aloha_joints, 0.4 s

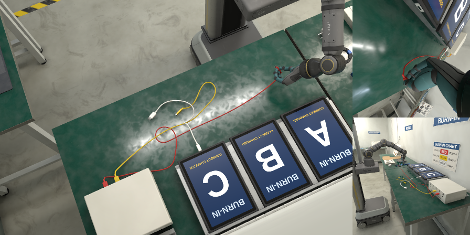R joints -19 56 -35 75 -9 80 33, 443 -116 863, -83 -7 -56, 36 -82 -44, 1, tips 15 33 103, 18 47 105, 4 45 104. Torso joints 514. Base. Camera 877 -634 2081, -33 7 -94, 40 91 -7
[-0.336, 0.975, -0.608, 1.313, -0.163, 1.394, 0.568, 0.01, 0.015, 0.033, 0.103, 0.018, 0.047, 0.105, 0.004, 0.045, 0.104, 0.514, 0.000, 0.000, 0.000]

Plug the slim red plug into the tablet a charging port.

[-0.351, 0.979, -0.562, 1.317, -0.233, 1.370, 0.393, 0.00, 0.018, 0.058, 0.090, 0.017, 0.032, 0.098, 0.004, 0.035, 0.098, 0.514, 0.000, 0.000, 0.000]
